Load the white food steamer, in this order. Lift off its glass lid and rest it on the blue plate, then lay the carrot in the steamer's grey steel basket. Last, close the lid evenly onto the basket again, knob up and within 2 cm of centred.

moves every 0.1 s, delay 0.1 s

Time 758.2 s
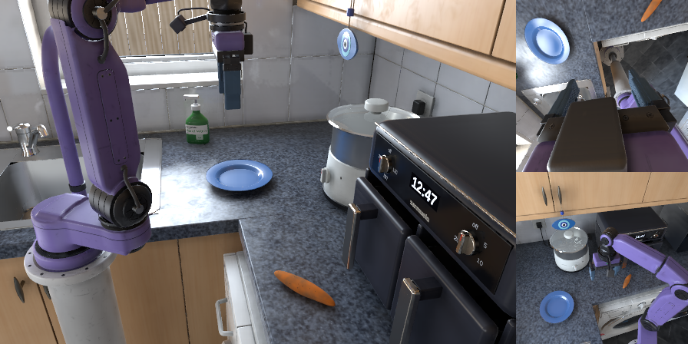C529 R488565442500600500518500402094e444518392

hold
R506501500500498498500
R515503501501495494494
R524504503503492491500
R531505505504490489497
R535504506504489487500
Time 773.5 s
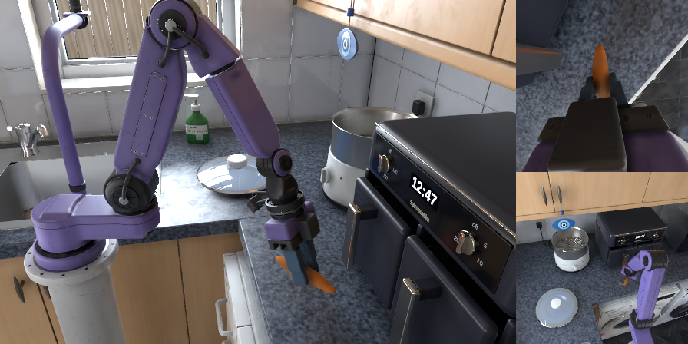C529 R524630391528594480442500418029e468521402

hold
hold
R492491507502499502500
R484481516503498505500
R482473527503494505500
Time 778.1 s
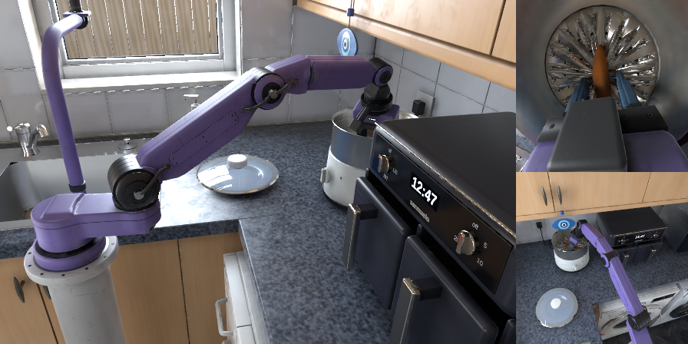C529 R575609479517594529586501449052e504556434

R496482498505504496500
R494478497508507495500
R491477496511508493500
R487473496512510491500
R482468497511511491500
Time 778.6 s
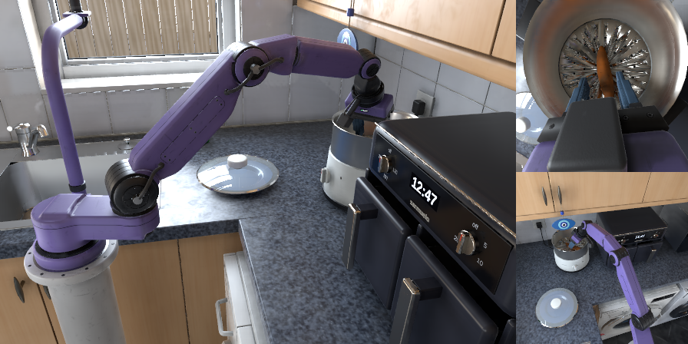C529 R571597478533585541578500438052e492539424

R474463499511511492500e460467479
R468462501510511491500e456469479
R459473504509508491500
R452487508508505492500
R451503509508502492500
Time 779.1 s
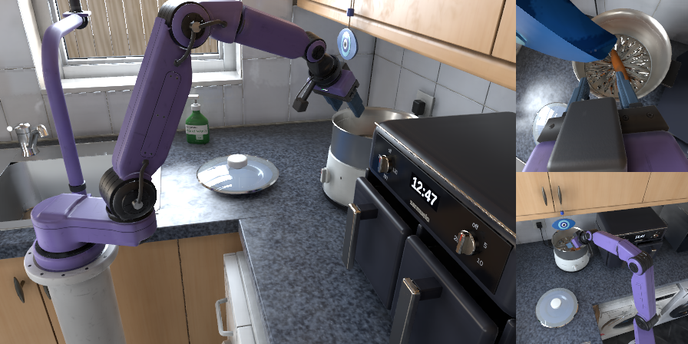C529 R554581479553571547567500426052e473525416

R451516511507498492500
R452523509506496493500
R453526508506494494505
R455529506505490495500
R456530505504487496515
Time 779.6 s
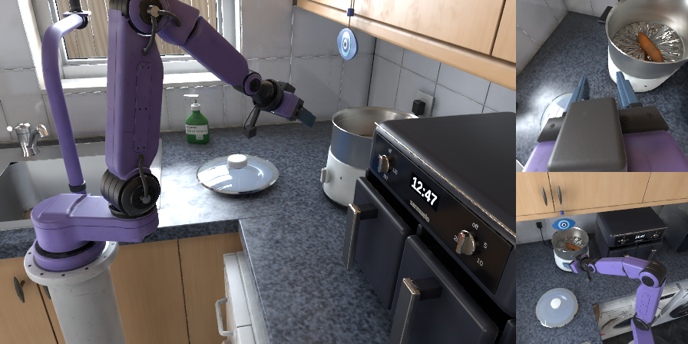C529 R525593484557555561573499432052e457519411

R457531503504484498500
R459531500503482499520
R461530498502481499500
R463527497502481499505
R464525495502482500500e511511504
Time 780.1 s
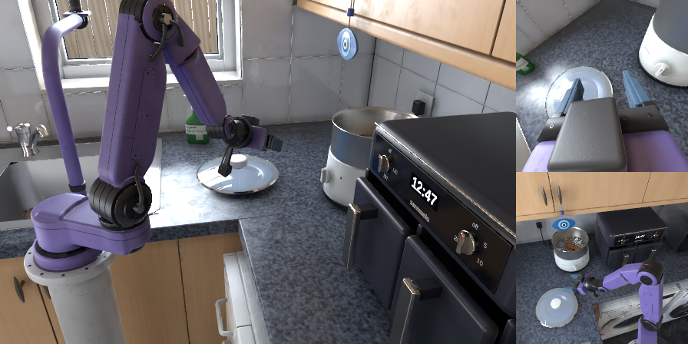C529 R502609485536549580591500459080e461523413

R464524493501482500500e509514502
R468522495501484500500e508514504
R474520498501486500500e508514506
R484517503500490500500e508513509
R492514505500495500500
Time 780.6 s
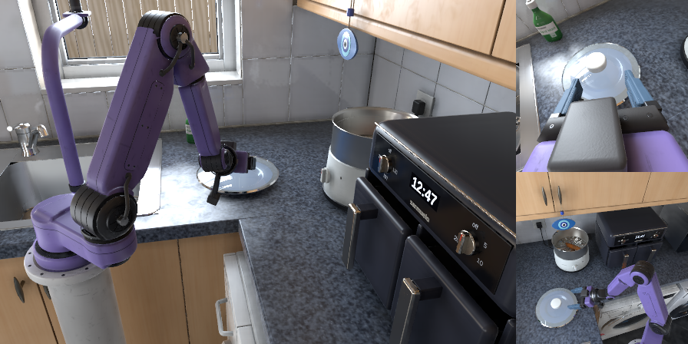C529 R487621483513547587599500485080e466530416

R496508504500498500500
R499503502
hold
hold
R502504509
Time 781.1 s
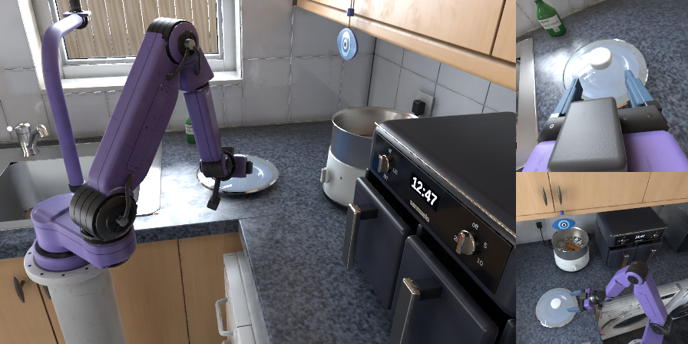C529 R486623484511547588599500487080e467532418

R504508520
R505509528
R505508531
R504507529
R503505525
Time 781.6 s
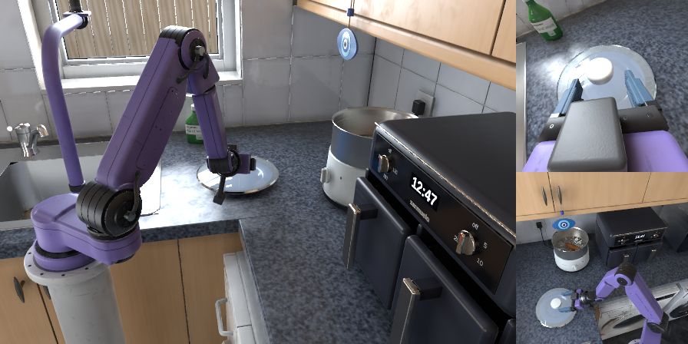C529 R488627497511547588599500487080e469536427

R502502519
R501501513
R501501506
R500500502
hold
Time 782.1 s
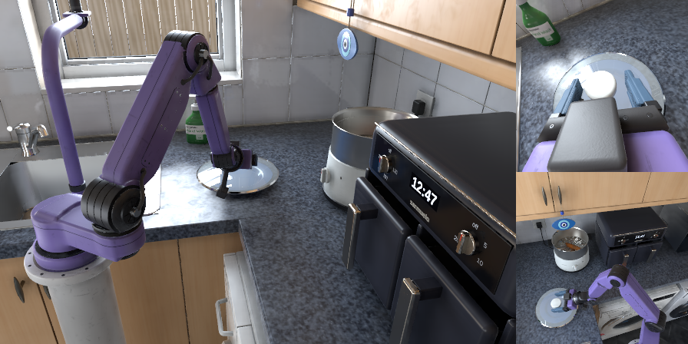C529 R489628505511547587599500487080e470539433

R499500500500500500460
R500500500500500500460
R500500500500500500460
hold
R500500499500500500460
R500500500500500500490
